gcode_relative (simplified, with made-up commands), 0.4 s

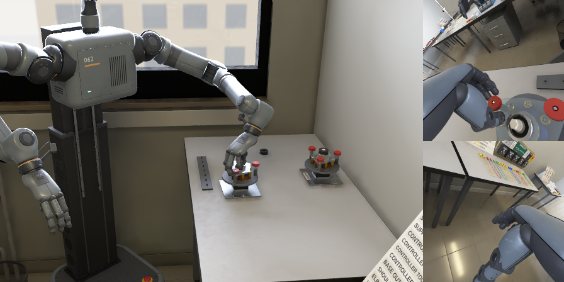R 443 -405 158, 0 0 -100, 100 0 0, 96, tips 17 -13 122, 29 106 123, 6 107 125, -18 107 121. L 538 247 113, -1 1 -100, 0 100 1, 33, tips 17 -22 123, 26 -72 125, 6 -72 125, -13 -41 62. Base. Camera 1540 -895 883, -64 65 -40, 71 71 1

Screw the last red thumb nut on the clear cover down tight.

T2 G91 G1 X0.2 Y-0.9 Z-0.9 A0.4 B-0.1 C42.4 S33.7
T2 M100 (ring) 0.0 0.3 1.7
